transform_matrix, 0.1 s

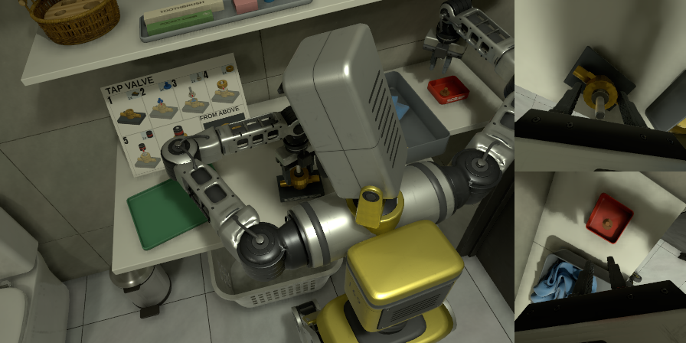R 510 -495 151, 14 -10 -99, -80 -60 -5, 26. L 360 35 65, 0 0 -100, 21 -98 0, 66. Base. Camera -316 257 931, 64 -10 -76, -31 -94 -14
right matrix: 0.587 -0.798 0.138 0.510 -0.794 -0.600 -0.098 -0.495 0.160 -0.052 -0.986 0.151; gripper: 0.026
left matrix: 0.977 0.215 0.002 0.360 0.215 -0.977 0.003 0.035 0.003 -0.003 -1.000 0.065; gripper: 0.066
base: 0.000 0.000 0.000

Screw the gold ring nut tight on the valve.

right matrix: 0.587 -0.798 0.138 0.510 -0.794 -0.600 -0.098 -0.495 0.161 -0.052 -0.986 0.151
left matrix: 0.772 0.636 -0.002 0.360 0.636 -0.772 -0.001 0.035 -0.002 -0.001 -1.000 0.065
